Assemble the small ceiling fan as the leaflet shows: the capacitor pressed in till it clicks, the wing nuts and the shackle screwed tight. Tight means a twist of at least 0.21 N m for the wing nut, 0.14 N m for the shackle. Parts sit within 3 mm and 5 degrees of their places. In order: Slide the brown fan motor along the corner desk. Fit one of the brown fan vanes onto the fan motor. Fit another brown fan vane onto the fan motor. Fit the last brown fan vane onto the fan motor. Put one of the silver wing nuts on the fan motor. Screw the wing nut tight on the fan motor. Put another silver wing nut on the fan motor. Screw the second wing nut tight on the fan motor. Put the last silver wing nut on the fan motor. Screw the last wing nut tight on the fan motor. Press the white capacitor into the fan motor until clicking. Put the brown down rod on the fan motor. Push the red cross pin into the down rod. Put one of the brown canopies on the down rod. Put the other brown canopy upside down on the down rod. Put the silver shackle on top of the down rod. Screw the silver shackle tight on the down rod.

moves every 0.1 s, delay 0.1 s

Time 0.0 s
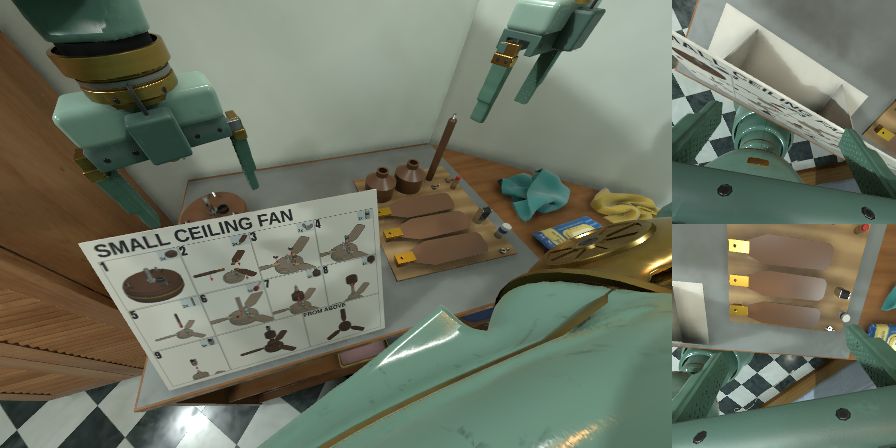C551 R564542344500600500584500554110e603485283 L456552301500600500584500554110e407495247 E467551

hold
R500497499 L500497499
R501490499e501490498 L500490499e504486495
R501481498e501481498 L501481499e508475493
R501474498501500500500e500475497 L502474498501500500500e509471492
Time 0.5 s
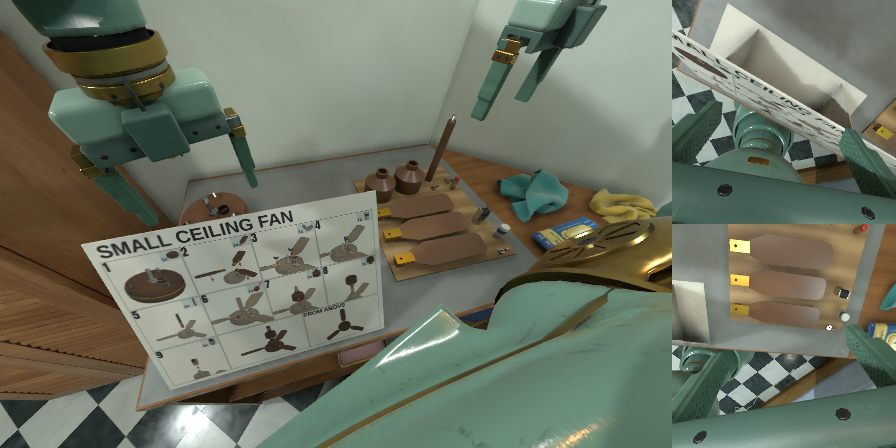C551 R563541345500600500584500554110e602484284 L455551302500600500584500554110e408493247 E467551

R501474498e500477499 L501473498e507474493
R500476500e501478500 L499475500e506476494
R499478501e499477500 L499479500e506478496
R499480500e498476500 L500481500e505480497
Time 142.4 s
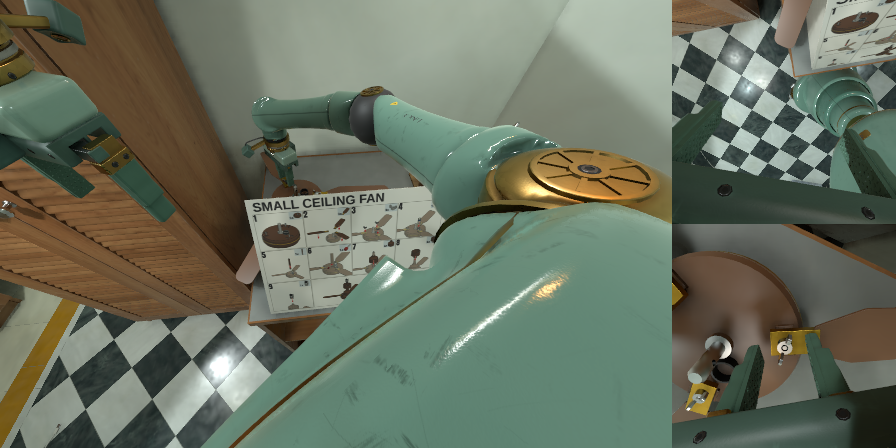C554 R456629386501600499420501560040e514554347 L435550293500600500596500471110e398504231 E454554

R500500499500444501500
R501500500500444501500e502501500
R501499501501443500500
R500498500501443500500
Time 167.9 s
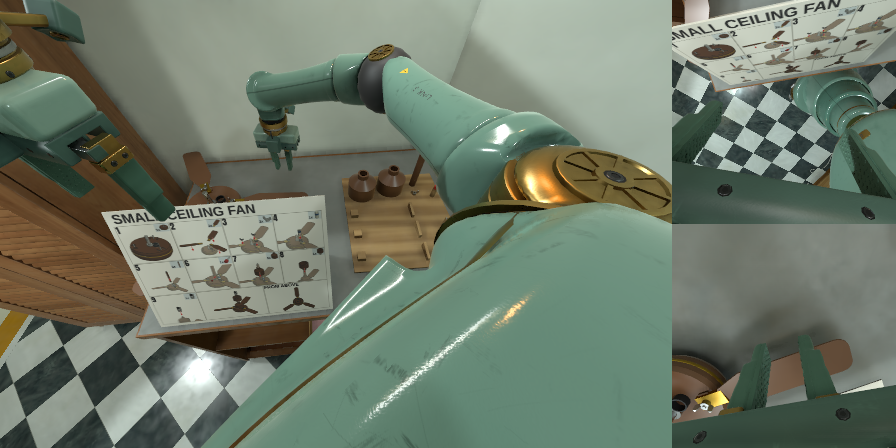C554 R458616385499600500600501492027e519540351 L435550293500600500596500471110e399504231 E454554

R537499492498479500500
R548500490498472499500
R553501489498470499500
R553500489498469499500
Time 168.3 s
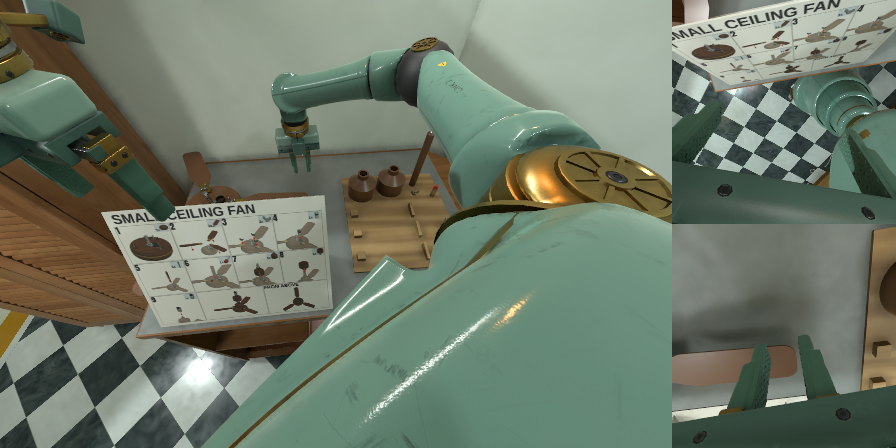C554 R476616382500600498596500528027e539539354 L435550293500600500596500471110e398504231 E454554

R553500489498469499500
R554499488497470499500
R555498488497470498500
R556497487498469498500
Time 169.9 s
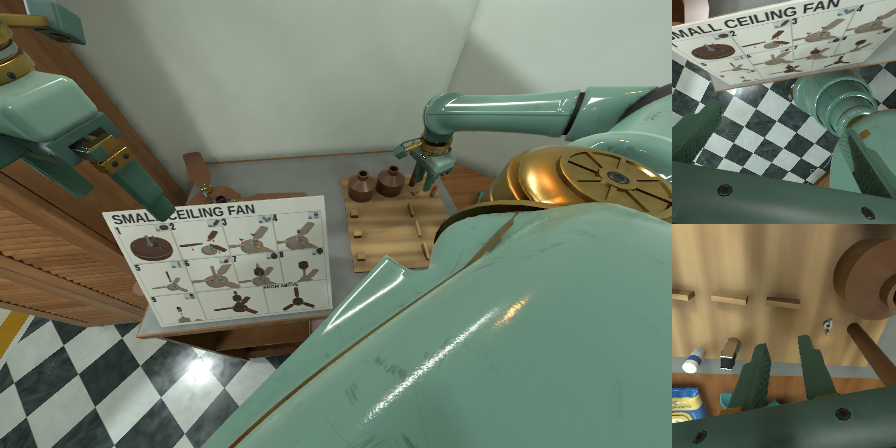C554 R562616371512599506452500588027e604539319 L435550293500600500596500471110e398504231 E454554

R510508541501482499500
R505517536501487499500
R503528525501492499500
R502534516501496500500
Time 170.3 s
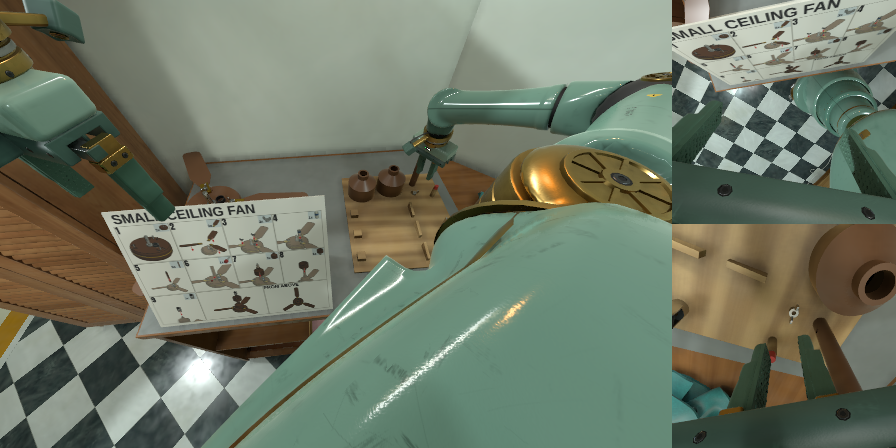C554 R566623385512599509436501577027e598540327 L435550293500600500596500471110e398504231 E454554

R502533508501498500500
R502527503
R501515501
hold
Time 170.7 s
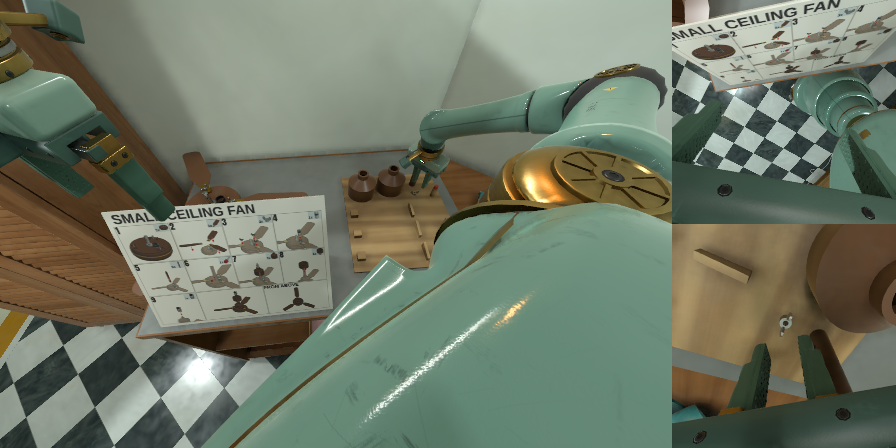C554 R567635387512599509434501575027e594540331 L435550293500600500596500471110e398504231 E454554

hold
hold
R497507499
R496514500
R497516500
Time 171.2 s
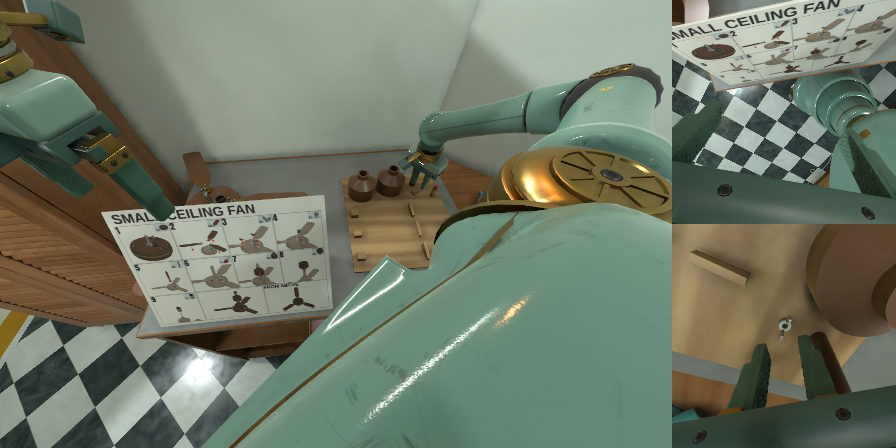C554 R566637387511599510434500575027e592540333 L435550293500600500596500471110e398504231 E454554

R499513500
R500508499
hold
hold
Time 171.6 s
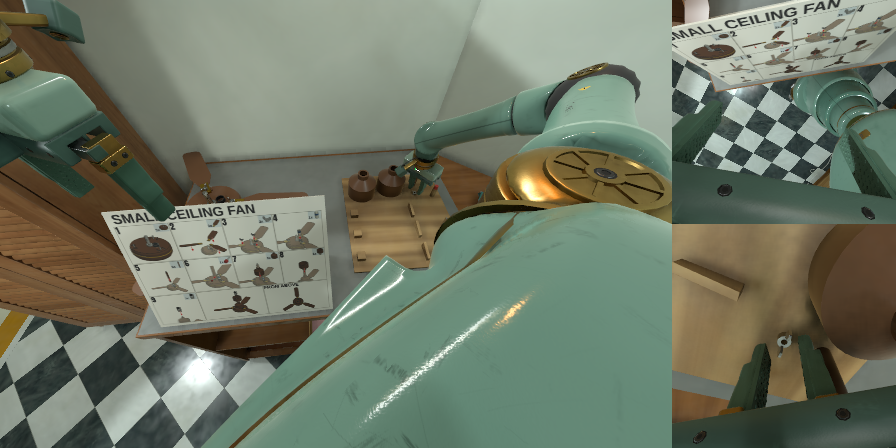C554 R565642387512599510434500575027e590541335 L435550293500600500596500471110e398504231 E454554

R500499500
R500500500
R501504501
R502508502
R502510501
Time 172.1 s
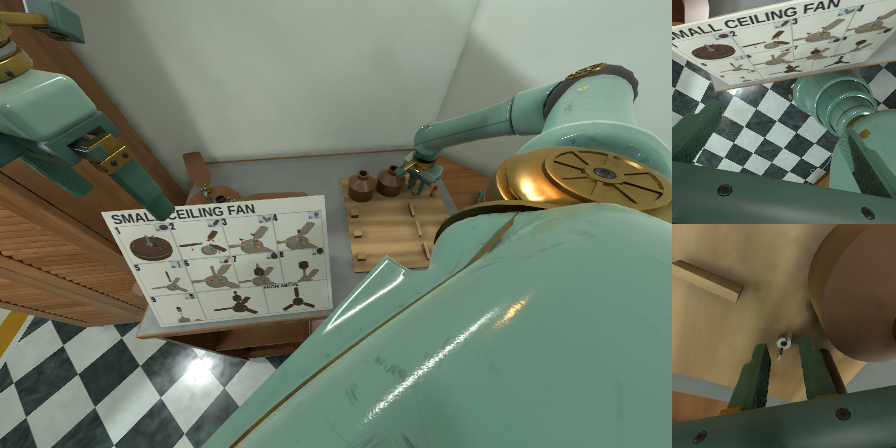C554 R566643388512599510434500576027e588541336 L435550293500600500596500471110e398504231 E454554

R501509499
R501505499
hold
hold
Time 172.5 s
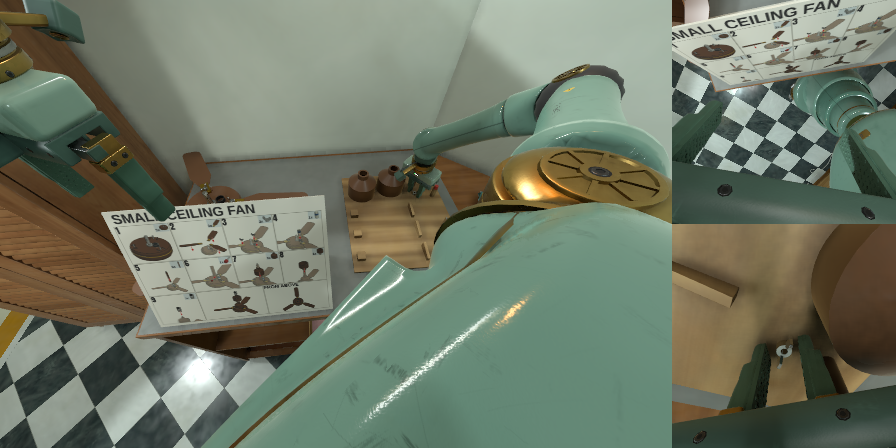C554 R566646388512599510434500575027e587542337 L435550293500600500596500471110e398504231 E454554

hold
R500500500500500500473
hold
hold
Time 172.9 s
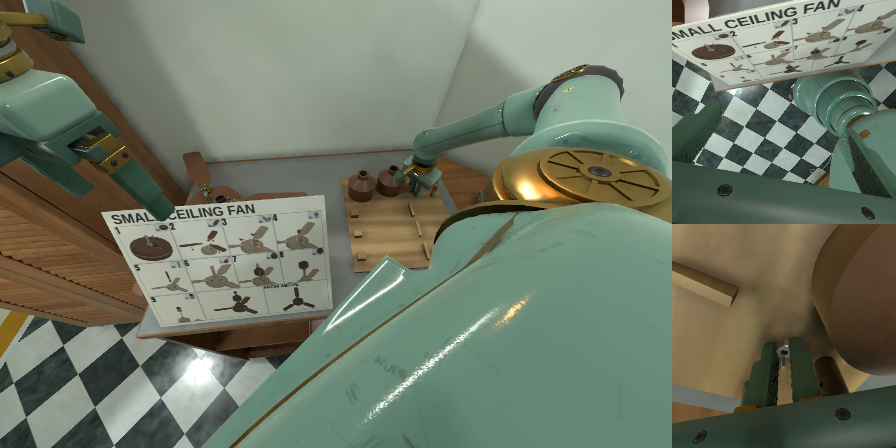C554 R566646388512599510434500575012e587542337 L435550293500600500596500471110e398504231 E454554

hold
R499493499
R498482499
R497471499
R497462499
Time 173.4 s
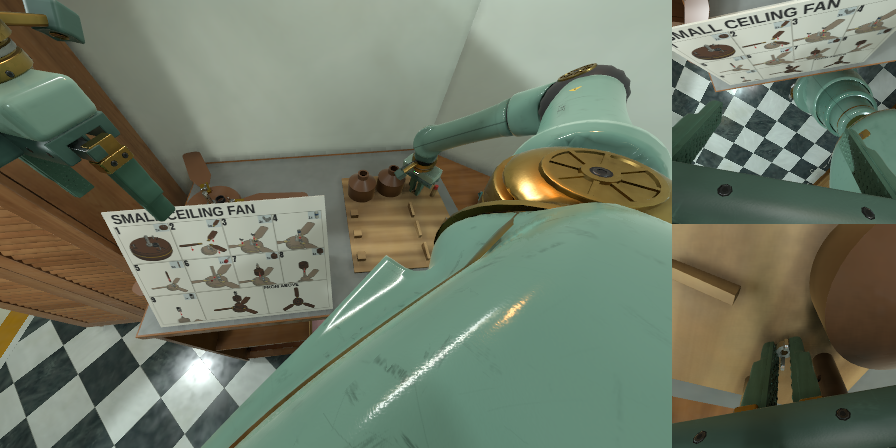C554 R566641388511599510434500575012e591541334 L435550293500600500596500471110e398504231 E454554

R499457497500499500500
R501455494500498500500
R501459485500495500500
R499469473499490500500
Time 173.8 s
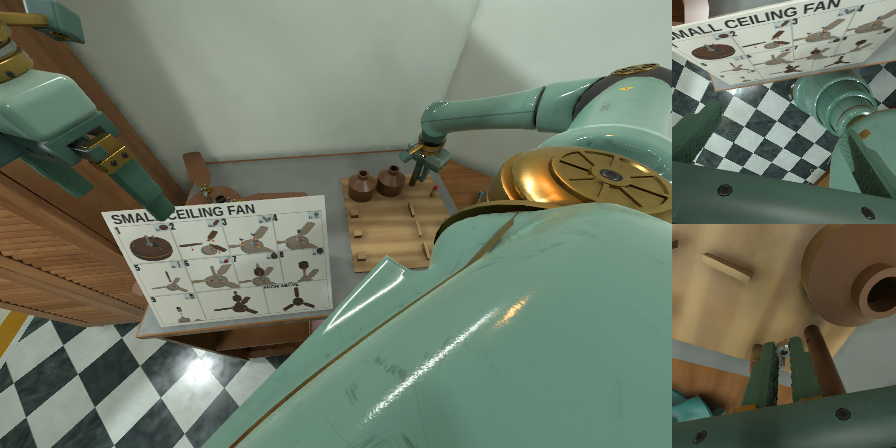C554 R565623386511599511433499574012e600538325 L435550293500600500596500471110e398504231 E454554

R494481464499485500500
R488492459499481500500
R480498463499478500500
R472500472499476500500e502501497
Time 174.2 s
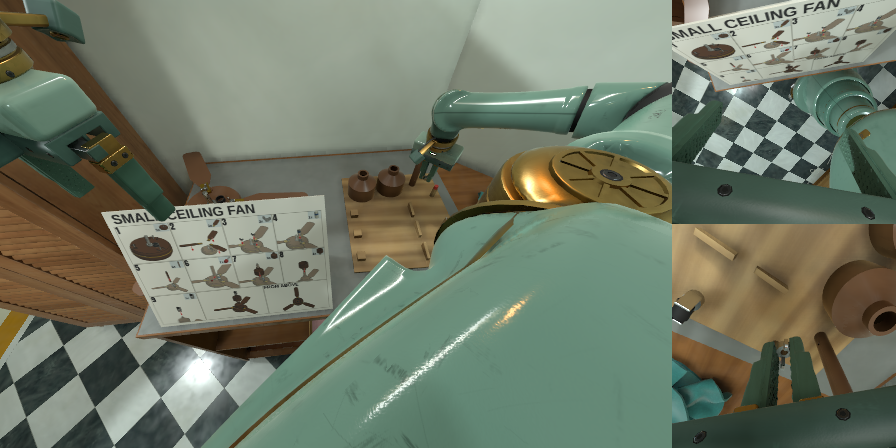C554 R562616371508599513417500556012e606537316 L435550293500600500596500471110e398504231 E454554

R463500483499475500500e495503509
R457501492500474500500e487503520
R454502496500473500500e482503525
R453501497500473500500
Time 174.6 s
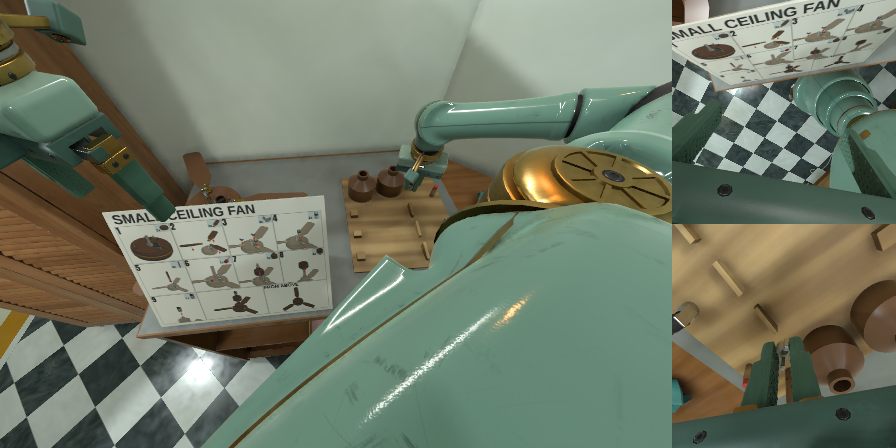C554 R546617365504599515402500522012e601538323 L435550293500600500596500471110e398504231 E454554

R454500497500473501500
R455500498500473501500
R454501498500473501500
R452502498500473500500
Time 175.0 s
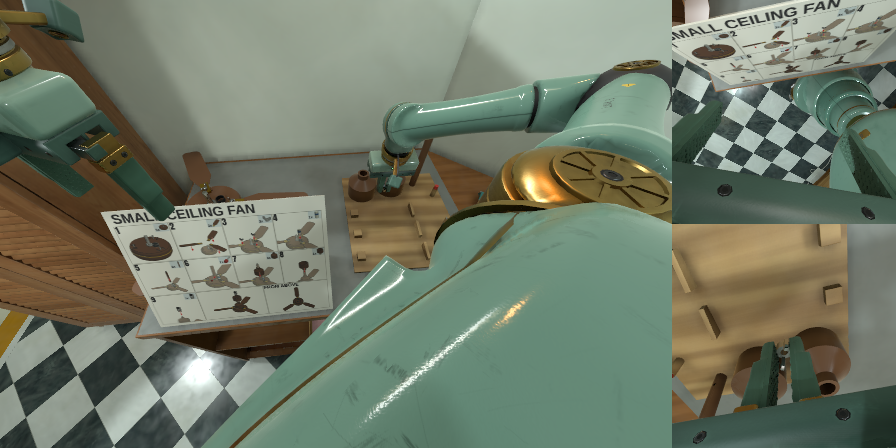C554 R526617364497599515402500481012e590539335 L435550293500600500596500471110e398504231 E454554

R452501497500473500500
R454499496500473501500
R456498495500473501500
R456499495500474500500e464498519
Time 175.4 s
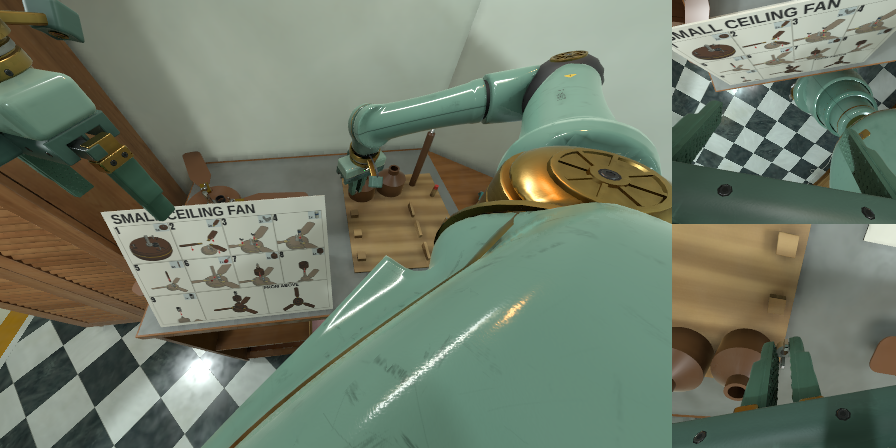C554 R506617363492599512417500444012e576540344 L435550293500600500596500471110e399504231 E454554

R454499495500474500500
R453498496500473501500
R453497495500473501500
R454496495500473501500
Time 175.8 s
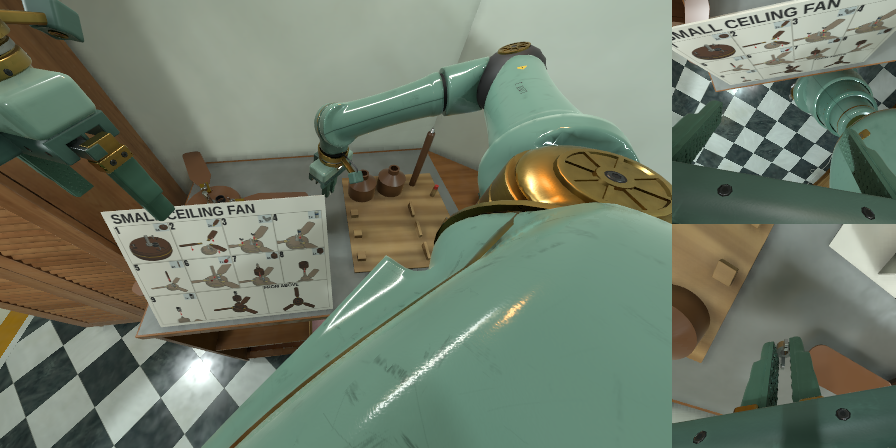C554 R486617361488599508446500416012e559540351 L435550293500600500596500471110e399504231 E454554

R455497495500473501500
R454499495500473500500
R458499496500476500500
R466499497500481501500
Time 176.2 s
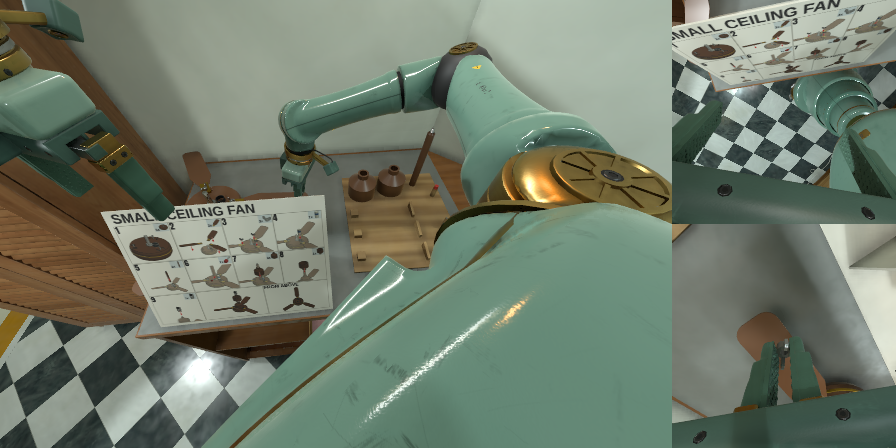C554 R466616358486599502483500402012e541541353 L435550293500600500596500471110e399504231 E454554

R479500498501487501500
R492500499
R499499500
hold
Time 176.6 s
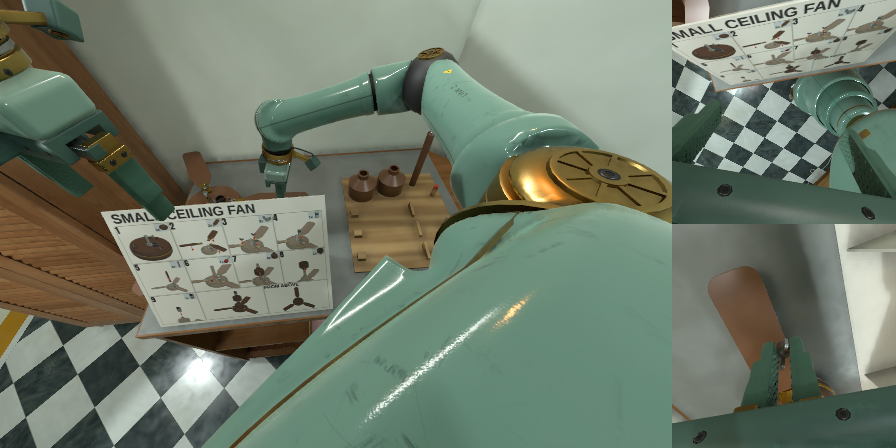C554 R458616358485599501498500400012e536542353 L435550293500600500596500471110e399504231 E454554

hold
hold
hold
B502502500
B504506500
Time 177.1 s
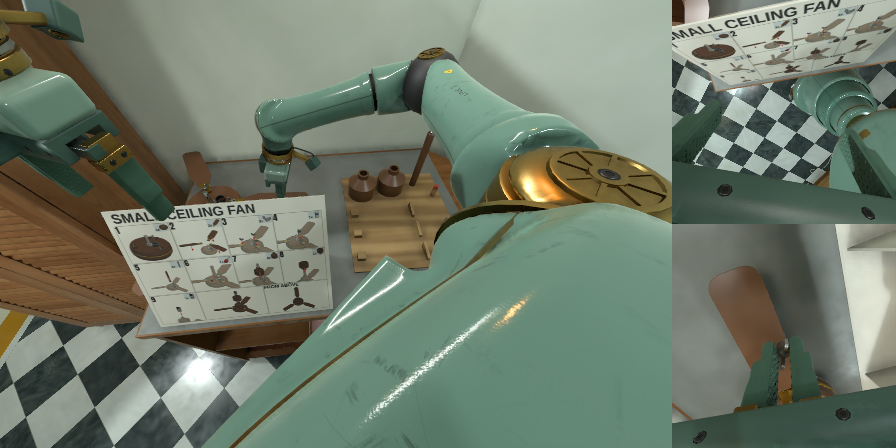C554 R458616358485599501498500400012e536542353 L435550293500600500596500471110e398504231 E454554

B508510500
B511515500
B514519501
B517523501
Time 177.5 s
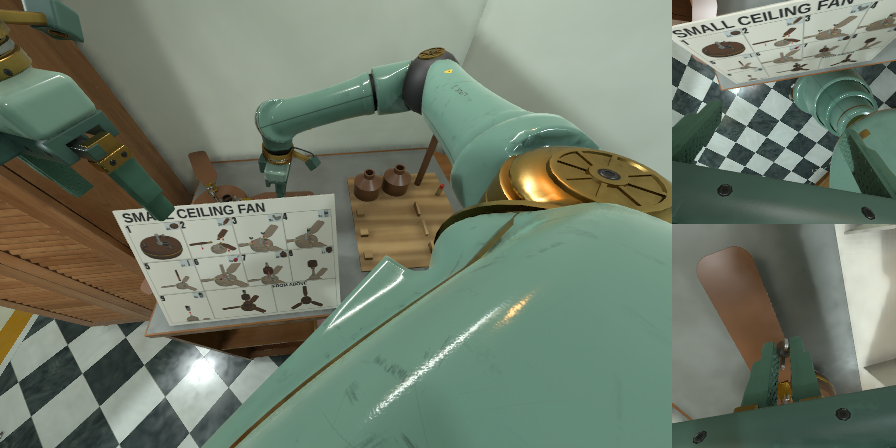C554 R458616358485599501498500400012e536542353 L435550293500600500596500471110e398504231 E454554

B520526500
B522528500
B524531501
B525533501
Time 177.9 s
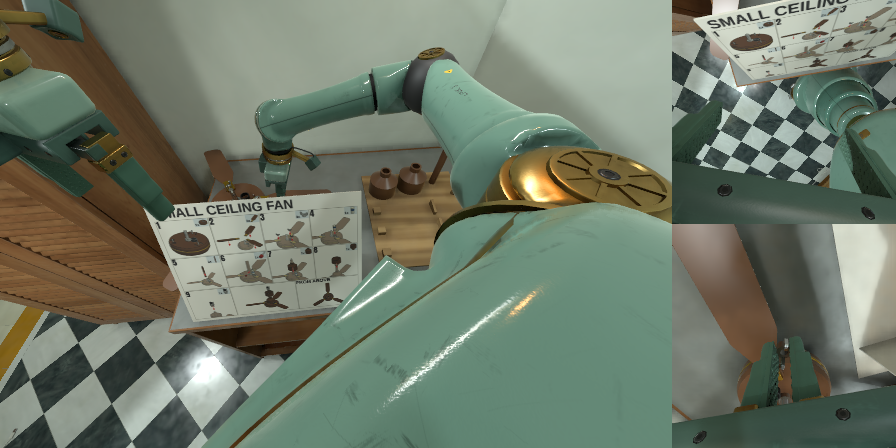C554 R458616358485599501498500400012e536542353 L435550293500600500596500471110e398504231 E454554

B525534501
B526534501
B526534501
B525533501
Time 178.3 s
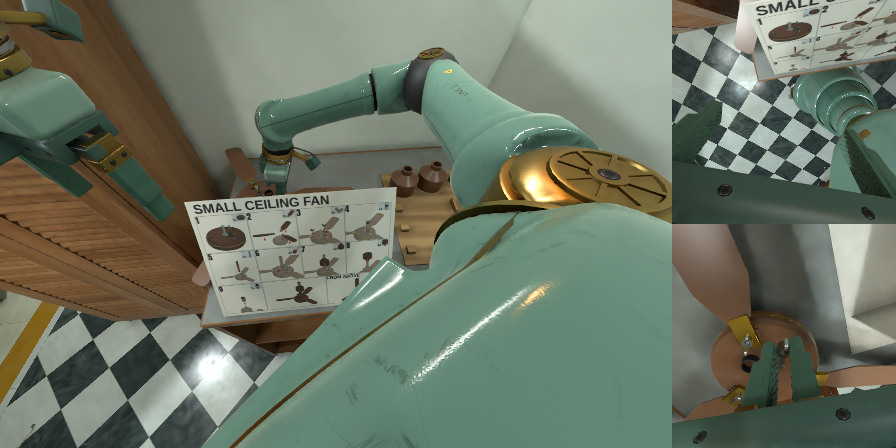C554 R458616358485599501498500400012e536542353 L435550293500600500596500471110e399504231 E454554

B524532500
B523530500
B521528501
B518524501
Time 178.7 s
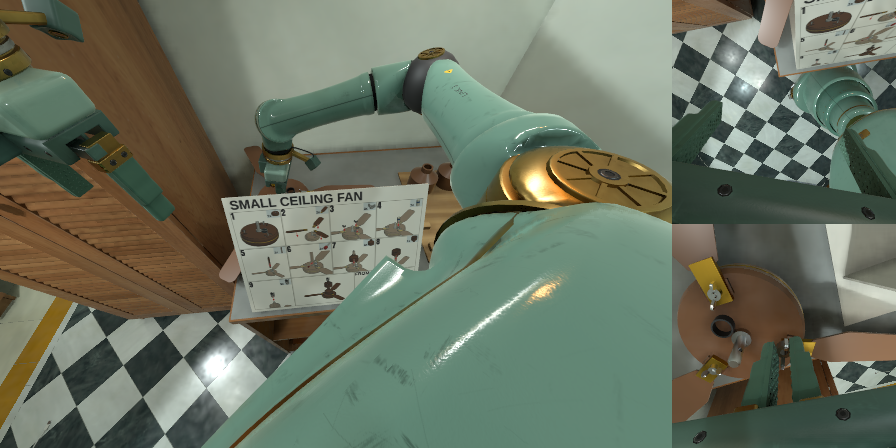C554 R458616358485599501498500400012e537542353 L435550293500600500596500471110e399504231 E454554

B516521500
B513517500
B510513501
B507508501
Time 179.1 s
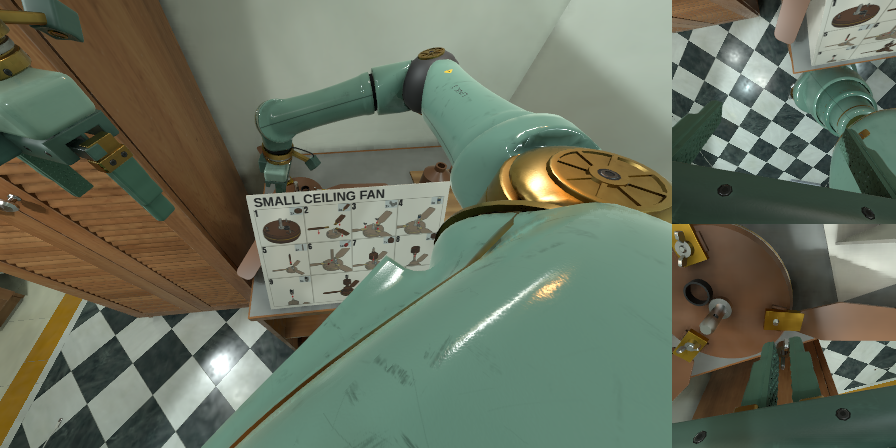C554 R458616358485599501498500400012e537542353 L435550293500600500596500471110e399504231 E454554

hold
hold
hold
hold
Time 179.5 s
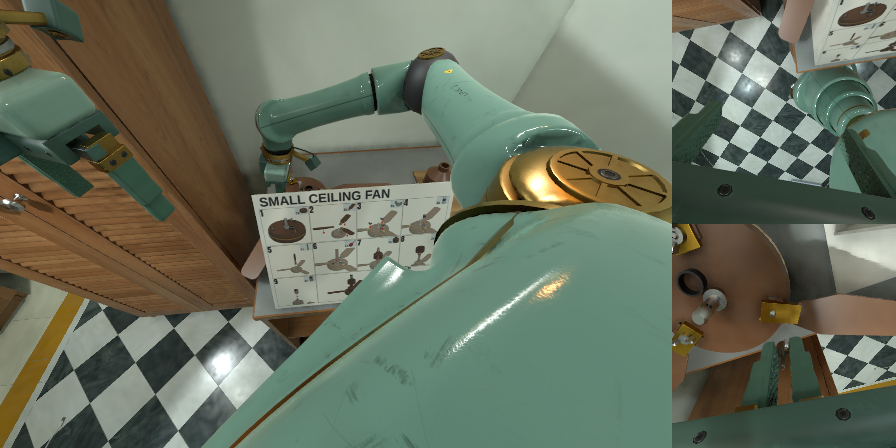C554 R458616358485599501498500400012e536542353 L435550293500600500596500471110e398504231 E454554

hold
hold
hold
R503510502
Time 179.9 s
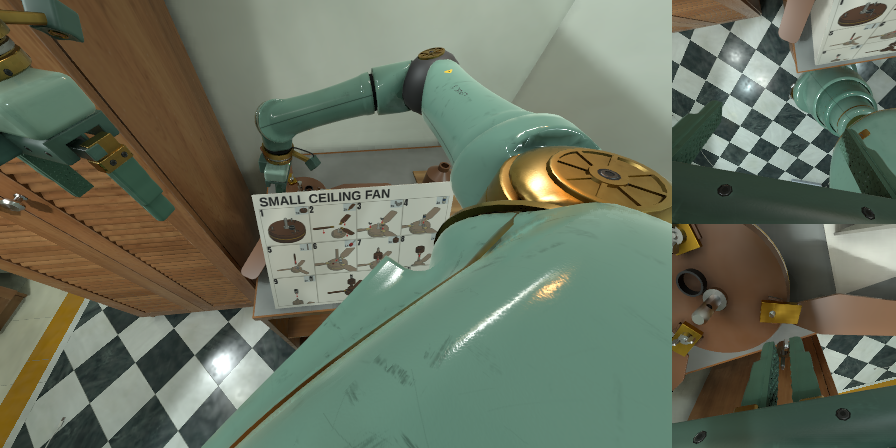C554 R458616358485599501498500400012e536542353 L435550293500600500596500471110e399504231 E454554

R504520505
R505524506
R506520506
R505512504
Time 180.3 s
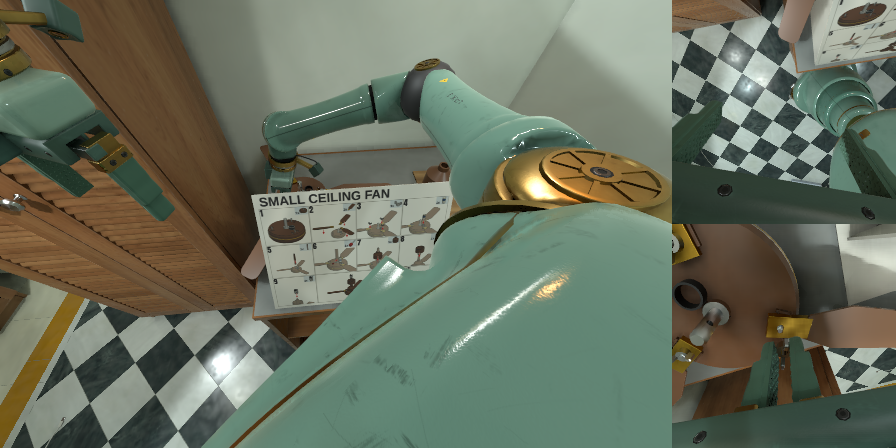C554 R460625360485599500498500400012e537547353 L435550293500600500596500471110e399504231 E454554

hold
hold
hold
R500500499
R499503498500501500500
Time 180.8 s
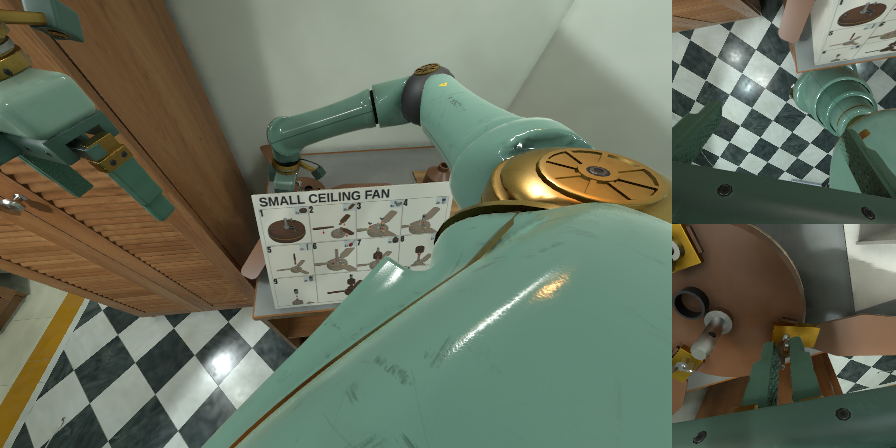C554 R461626361485599501498500400012e537547353 L435550293500600500596500471110e399504231 E454554

R499504497
R499504499
R499504500
R500504500
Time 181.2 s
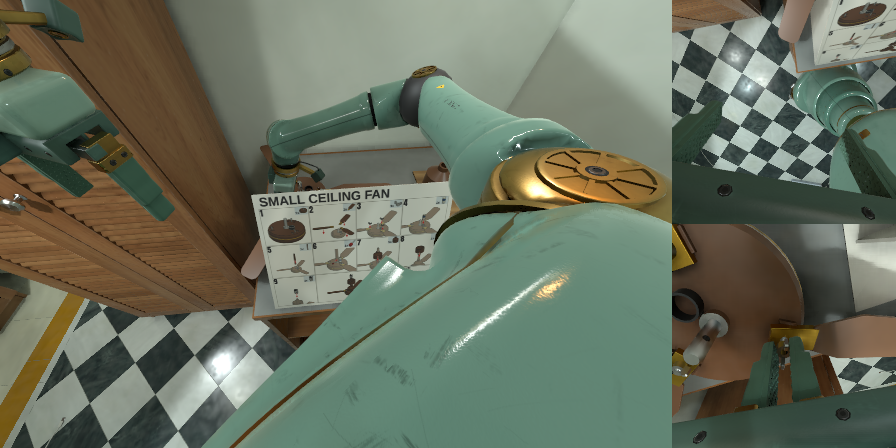C554 R460628361485599501497500400012e536548353 L435550293500600500596500471110e399504231 E454554

R500504499
R500506499
R500500500
hold
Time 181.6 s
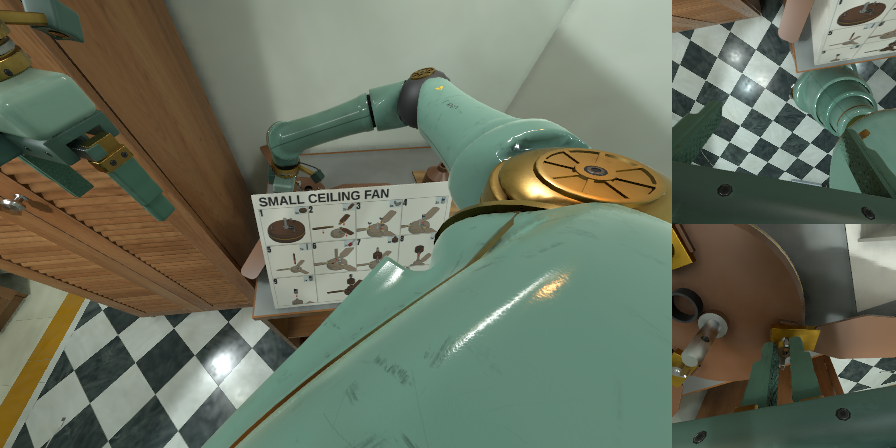C554 R460628361485599501497501400012e536549353 L435550293500600500596500471110e398504231 E454554

hold
hold
hold
hold
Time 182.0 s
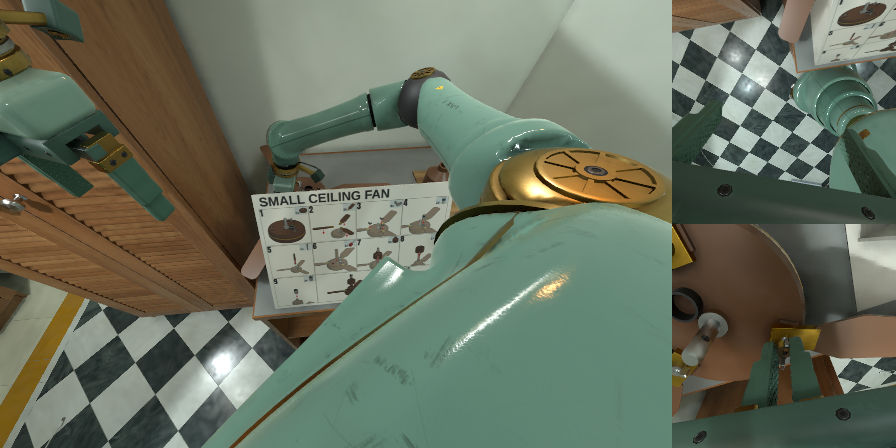C554 R460628361485599501497500400012e536549353 L435550293500600500596500471110e399504231 E454554

R500500499
R501499498
R501498498
R501498499
R501499499
R501502500
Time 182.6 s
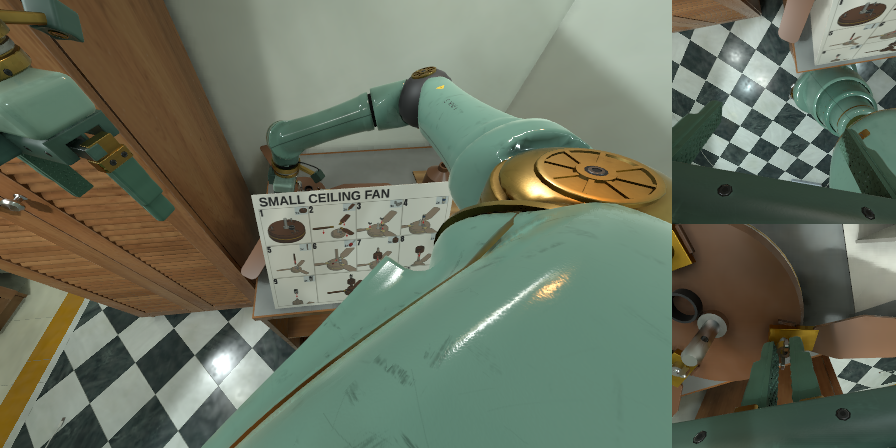C554 R460628360485599501497500400012e536548353 L435550293500600500596500471110e399504231 E454554

R501504500
R500504500
R500504499
R500503499
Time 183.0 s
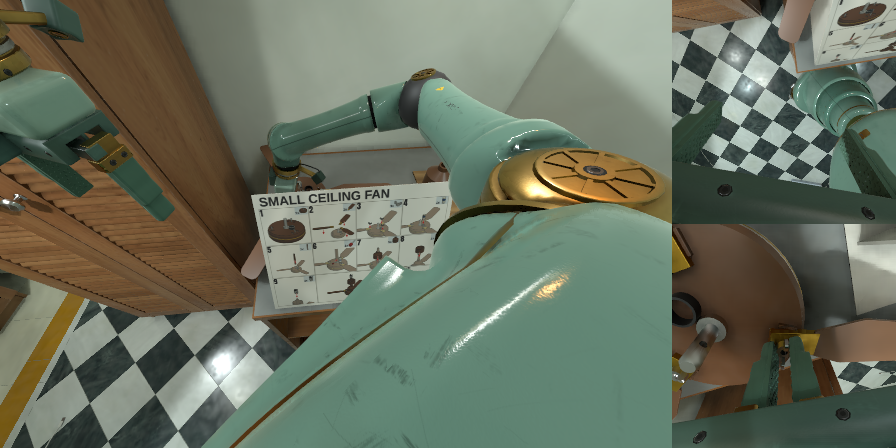C554 R460630360485599501497500400012e536549352 L435550293500600500596500471110e399504231 E454554

hold
hold
R500501499500511500500
R500502500500522500500
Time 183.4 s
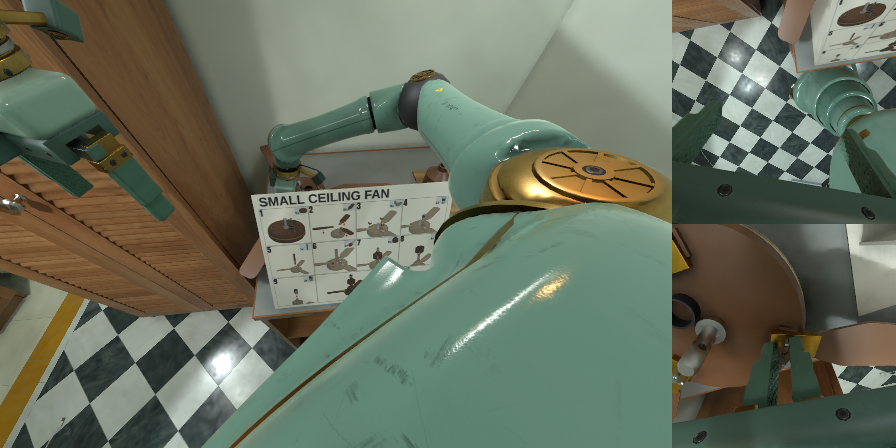C554 R460630360485599501495501400012e536549352 L435550293500600500596500471110e399504231 E454554

R500502499500527500500
R500502499500527500500
R500502499499527500500
R501502499499527500500
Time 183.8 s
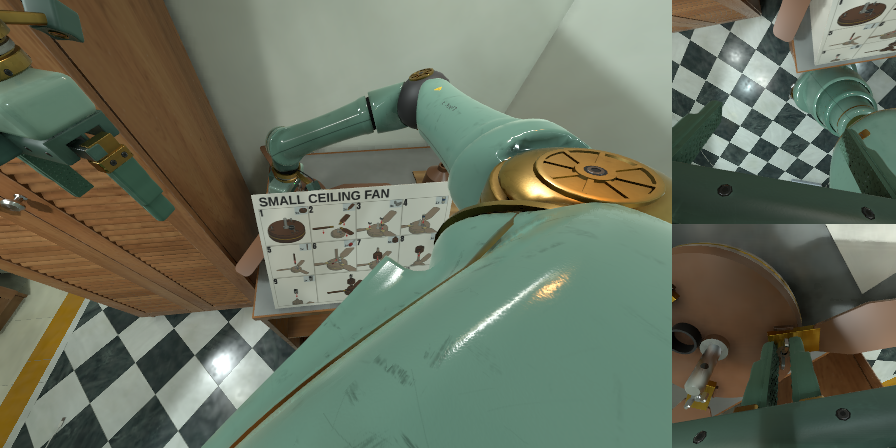C554 R461630361487599507458501409012e535549353 L435550293500600500596500471110e398504231 E454554

R501502499500527500500
R500502499500528500500e493496500
R500502498500528500500
R500502498500527500500
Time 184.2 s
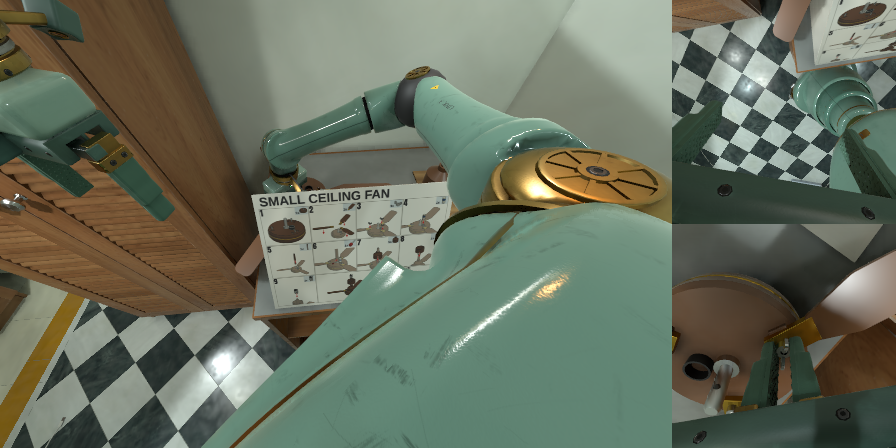C554 R461630361490599512426501433012e532547353 L435550293500600500596500471110e398504231 E454554

R500502498499527500500
R500502499499526500500
R500502499500517500500
hold
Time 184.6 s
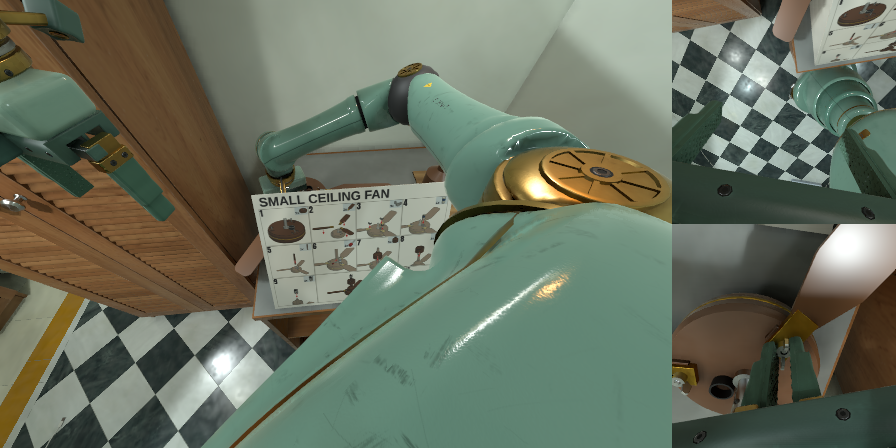C554 R461630361495599515407501464012e530547352 L435550293500600500596500471110e398504231 E454554

hold
hold
R500500500500500500500
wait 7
R500500500500500500528
hold
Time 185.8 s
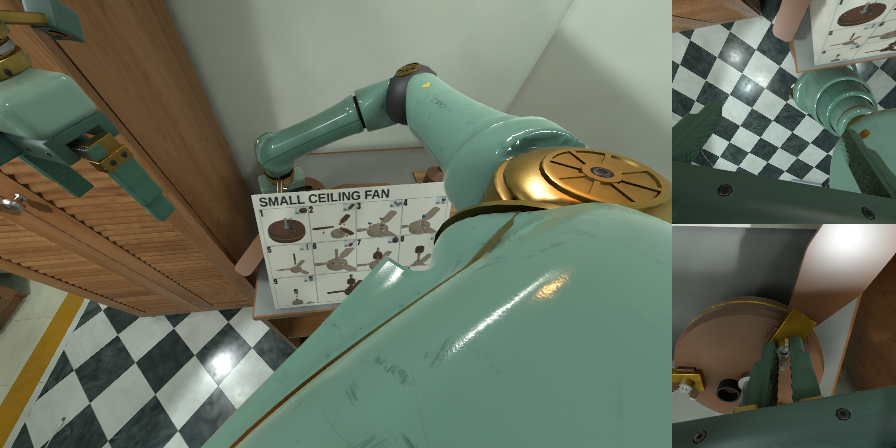C554 R461630361496599515406501466012e530547352 L435550293500600500596500471110e399504231 E454554

hold
hold
R500498499499501500500
R500496498497507500500
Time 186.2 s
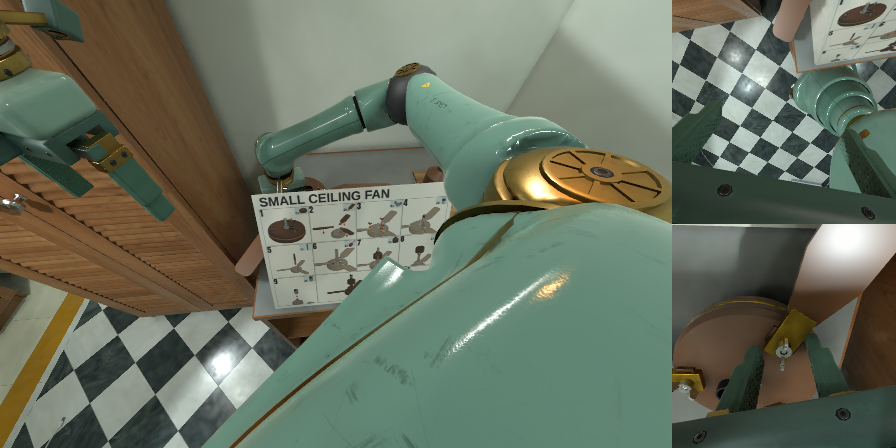C554 R461630361496599515406501466040e530547352 L435550293500600500596500471110e399504231 E454554

R500494498494515499500
R500495499490523498500
R500497500489526499500
R500498500493518499500
